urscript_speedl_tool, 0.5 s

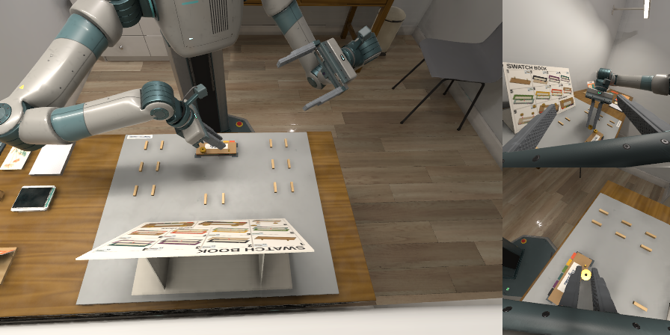R -89 626 472, 45 87 21, 41 0 -91, 20. L 129 438 529, -84 7 -53, -51 -39 76, 128. Base. Camera 722, 2 86 52, 100 -2 0

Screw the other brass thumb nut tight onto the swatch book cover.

speedl(in_tool([0.003, -0.002, 0.003, 0.00, -0.01, 0.01]), a=5) # right
rq_move(231) # right
speedl(in_tool([0.000, 0.001, 0.001, 0.00, 0.00, 0.00]), a=5) # left
rq_move(0) # left
set_base([0.000, 0.000, 0.000])
